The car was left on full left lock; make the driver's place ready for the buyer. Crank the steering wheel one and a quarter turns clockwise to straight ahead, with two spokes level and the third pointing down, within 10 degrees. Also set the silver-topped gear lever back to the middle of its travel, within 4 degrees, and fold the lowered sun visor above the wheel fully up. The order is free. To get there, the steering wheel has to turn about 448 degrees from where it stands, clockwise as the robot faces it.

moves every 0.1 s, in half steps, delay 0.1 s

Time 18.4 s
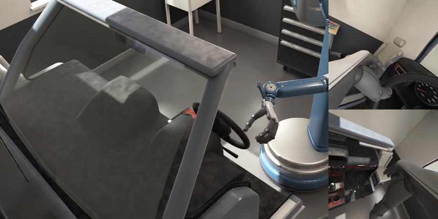C541 R480686759500600500400500506137t521485675i530648677m506649678r482650673l460647646e569677839 L556839574422536449448508585068t521478677i530389678m506389678r482388672l460385655e700821644

hold
L501500503
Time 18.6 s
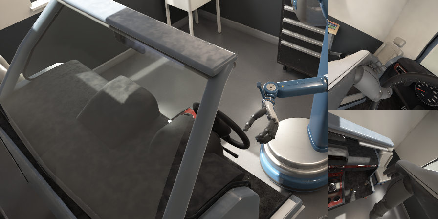C541 R480686759500600500400500506137t521485675i530648677m506649678r482650673l460647646e569677839 L556839574422536449448508585068t521478677i530389678m506389678r482388672l460385655e700821644

hold
hold
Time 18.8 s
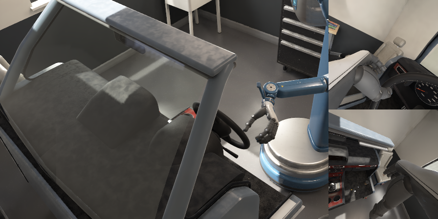C541 R480686758500600500400500506137t521485675i530648677m506649678r482650673l460647646e569677839 L556840574422537449448508585068t521478677i530389678m506389678r482388672l460385655e700821644

hold
L491502495t500496500i500503500m500503500r500503500l500502500
